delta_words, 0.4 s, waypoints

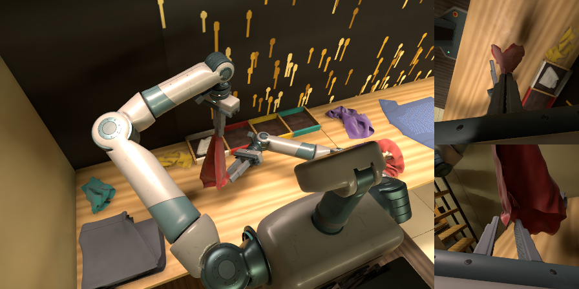R 41 916 662, -63 3 -77, -67 47 57, 32. L 2 675 686, 0 100 0, -76 0 65, 2. Base. Camera 1097, -1 73 68, 100 1 0

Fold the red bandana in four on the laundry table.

R right 0 L near 1 tipaway 0 close 2 B500501500
